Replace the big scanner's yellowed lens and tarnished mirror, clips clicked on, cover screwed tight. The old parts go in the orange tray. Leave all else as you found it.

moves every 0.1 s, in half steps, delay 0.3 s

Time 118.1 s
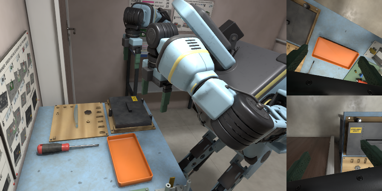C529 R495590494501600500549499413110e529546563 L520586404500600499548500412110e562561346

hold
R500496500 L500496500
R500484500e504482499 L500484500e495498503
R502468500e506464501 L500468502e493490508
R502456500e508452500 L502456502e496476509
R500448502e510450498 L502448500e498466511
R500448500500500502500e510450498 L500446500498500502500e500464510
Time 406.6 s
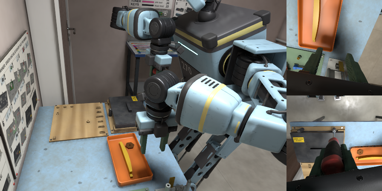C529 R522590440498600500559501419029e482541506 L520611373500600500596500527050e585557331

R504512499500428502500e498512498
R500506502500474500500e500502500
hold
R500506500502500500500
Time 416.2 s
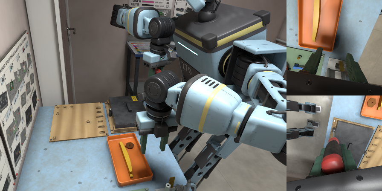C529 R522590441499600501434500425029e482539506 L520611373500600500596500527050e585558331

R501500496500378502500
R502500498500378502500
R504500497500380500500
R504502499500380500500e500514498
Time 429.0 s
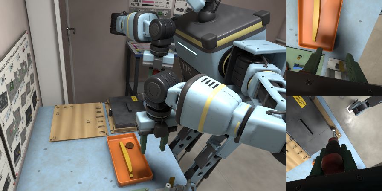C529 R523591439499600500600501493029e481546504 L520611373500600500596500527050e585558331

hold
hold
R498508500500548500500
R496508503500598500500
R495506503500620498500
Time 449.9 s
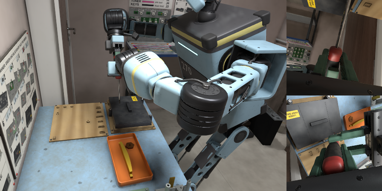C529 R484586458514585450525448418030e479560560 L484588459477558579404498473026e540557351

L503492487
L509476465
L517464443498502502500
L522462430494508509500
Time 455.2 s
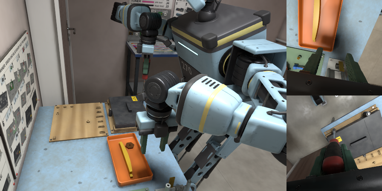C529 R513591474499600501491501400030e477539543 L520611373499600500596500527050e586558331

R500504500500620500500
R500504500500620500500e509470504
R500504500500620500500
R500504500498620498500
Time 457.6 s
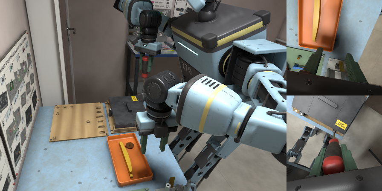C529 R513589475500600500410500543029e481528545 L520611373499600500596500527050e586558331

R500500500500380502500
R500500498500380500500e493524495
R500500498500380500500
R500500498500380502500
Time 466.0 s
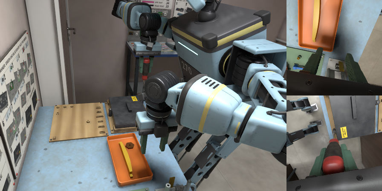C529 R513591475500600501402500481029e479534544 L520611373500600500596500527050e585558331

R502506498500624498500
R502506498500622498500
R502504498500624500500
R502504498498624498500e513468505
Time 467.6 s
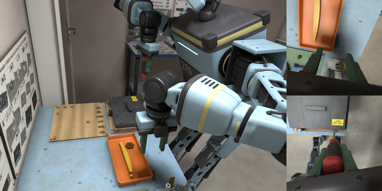C529 R513589474501600500438500578029e481526545 L520611373500600500596500527050e585558331

R498500500500380500500e491526498
R498500500500378500500
R500500500500380502500e492526493
R500502500500380502500
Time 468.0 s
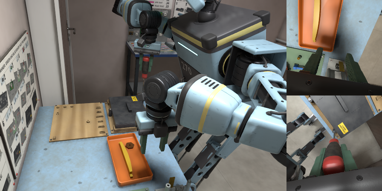C529 R513589474500600501400500501029e479533544 L520611373500600500596500527050e585558331

R500500498500380500500e495522495
R500502500500380500500
R500500500500380502500
R502500500500378502500e496522491
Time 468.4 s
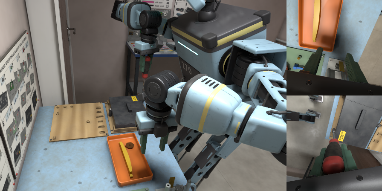C529 R513589474499600501437500422029e478539543 L520611373499600500596500527050e585558331

R500500498500380502500
R500500500500382500500e497522496
R500502500502380500500
R502510500500378502500e497526495
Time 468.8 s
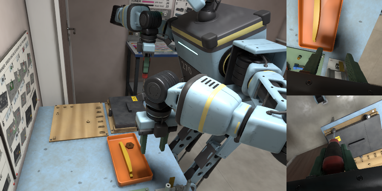C529 R513589474499600500522500402029e476544542 L520611373500600500596500527050e585558331

R502520500500388502500e497530495
R500514500500428500500e498520500
hold
hold
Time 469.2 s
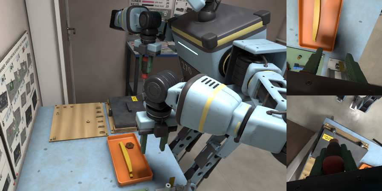C529 R513590474499600500590500455029e476549540 L520611373499600500596500527050e585558331

R500506500
R500506500500508500500e500494502
R500506500500550500500e504468507
R500506500500596500500e504458511
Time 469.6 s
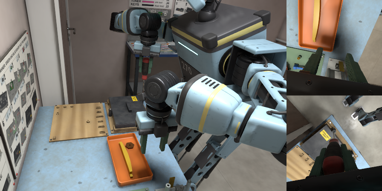C529 R513591474500600499599500486029e476551540 L520611373499600500596500527050e585558331

R500506500500618500500
R498506500500622500500
R498506500500622498500e504480507
R498506500498624498500
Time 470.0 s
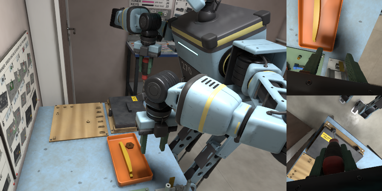C529 R513591474499600500588501453029e476546541 L520611373499600500596500527050e585558331

R500506500498624500500
R500506500498622500500e505478505
R500506500498620500500
R500506500498614498500
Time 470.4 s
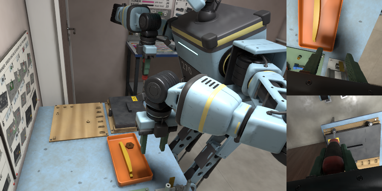C529 R513591474499600501518501402029e477541542 L520611373499600500596500527050e585558331

R500506500498616498500
R500506500498620498500
R500506498498624500500
R500504498500624500500
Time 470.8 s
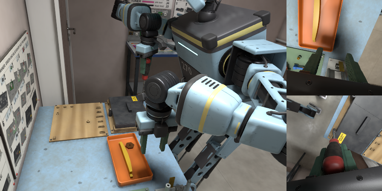C529 R513591474500600501437501422029e478537543 L520611373499600500596500527050e585558331

R500504498500624500500
R500504500498622500500e509476504
R500504500498624500500
R500504498498624500500e511470504
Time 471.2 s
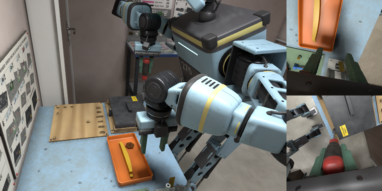C529 R513591474500600501400500499029e479533544 L520611373499600500596500527050e585558331

R500504498500624500500
R500504498500624498500
R500504498498624498500e513470505
R502504498498620500500
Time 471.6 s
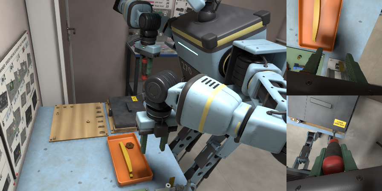C529 R513591475501600501436500577029e481528544 L520611373499600500596500527050e585558331

R502496498498584500500
R502486498
R500486498498470500500
R498492500500414500500e492518502
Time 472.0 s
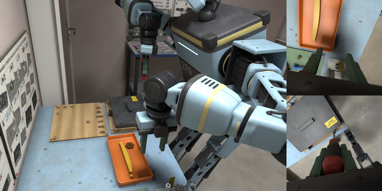C529 R513592474500600500519500598029e484521545 L520611373500600500596500527050e585558331

R498498502500386500500e489528498
R498500502500380502500
R498502502500380502500
R500500500500380502500e489526496
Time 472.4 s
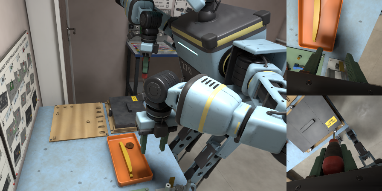C529 R513589474501600500504500600029e483522545 L520611373499600500596500527050e585558331

R500500500500380502500
R500500500500380502500
R498502500500380500500e491530496
R498500500500380500500
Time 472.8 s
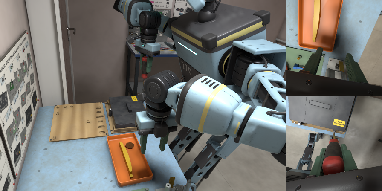C529 R513589474501600500425500566029e481528545 L520611373499600500596500527050e585558331

R500500500500384500500e495516497
R500500500500392502500e499506494
R500500498500392502500
R500500500500386500500e495522495
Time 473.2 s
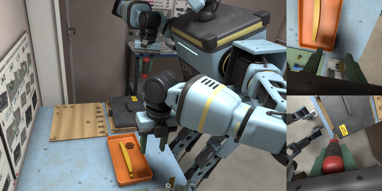C529 R513590474500600501402500483029e479535544 L520611373500600500596500527050e585558331

R498500500500380500500
R498500500500380502500
R502500498500382502500e494522493
R502500498500380502500
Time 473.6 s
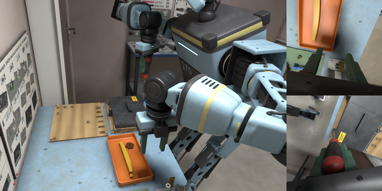C529 R513590474500600501447500415029e478538543 L520611373500600500596500527050e585558331

R500500500500378500500e497520496
R500502500500380500500
R500504500500380502500
R500514500500380502500e497530495
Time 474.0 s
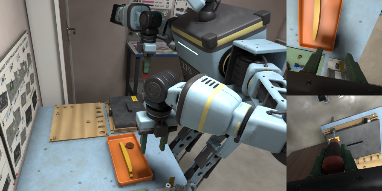C529 R513589474499600500532500405029e477543542 L520611373499600500596501527050e585558331

R502518500500406502500e496524501
R500510500500454500500
hold
hold
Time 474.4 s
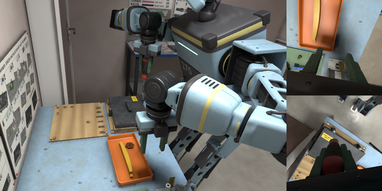C529 R513591474499600499594500466030e476549541 L520611373499600500596500527050e585558331

hold
R500506500500550500500e504464509
R500504500500600500500
R500504500500620500500e504468507
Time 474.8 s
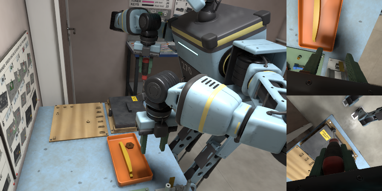C529 R513591474500600499599500486029e476550541 L520611373499600500596500527050e585558331

R500504500500622498500
R498504500500624498500e505476505
R500504500500624498500
R500504500500626498500e506474507
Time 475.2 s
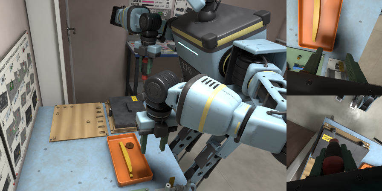C529 R513591474499600500576501435029e476544542 L520611373500600500596500527050e585558331

R500504500498622498500
R500504500498618498500
R502504500498616500500e502492502
R502504498498616500500
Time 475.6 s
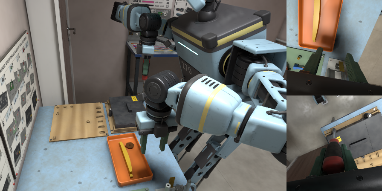C529 R513591474499600501496501400029e478538542 L520611373500600500596500527050e585558331

R500504498498620498500
R500504498498624498500e508480507
R500504498498622500500
R502504498498622500500e509470506
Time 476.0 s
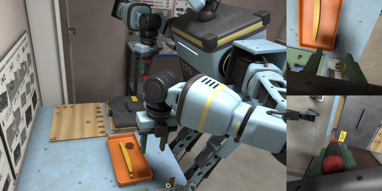C529 R513592474500600502423501437029e478535543 L520611373499600500596500527050e585558331

R502504498498622500500
R500504498498624500500
R500504498498624500500
R500504498498624500500e513468503
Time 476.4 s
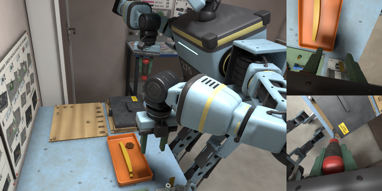C529 R513592474501600501402500520029e480530544 L520611373500600500596500527050e585558331

R500504498498622500500
R502504498498622500500
R499502496498620498500e515470501
R499496496498582498500
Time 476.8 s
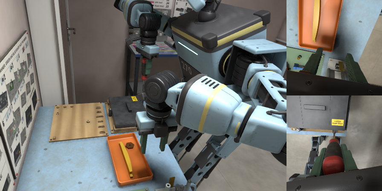C529 R513592474501600501455500589029e482524545 L520611373500600500596500527050e585558331

R500486498
R500484498498468500500
R500492502498414500500
R500500502500388502500e486528501
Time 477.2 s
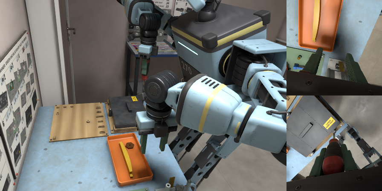C529 R513592474501600500531500595029e485519545 L520611373499600500596500527050e585558331

R498500500500382502500
R500500500500378502500
R500500502500378502500e487530499
R498500502500380502500
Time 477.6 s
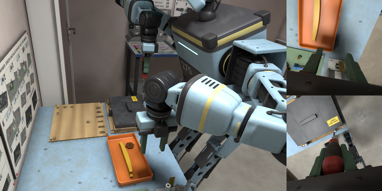C529 R513590474501600499482501598029e483522546 L520611373500600500596500527050e585558331

R498500500500380502500e491524496
R498500498500380500500
R500500500500380500500
R500502500500380502500e492526493
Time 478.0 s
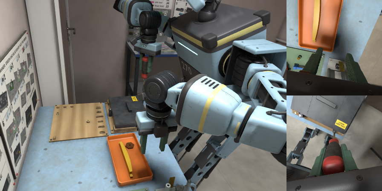C529 R513590475500600500412500547029e481529545 L520611373499600500596500527050e585558331

R500502500500380502500
R500500498500384500500e497510496
R498498498500392500500
R500500500500390502500e496512499
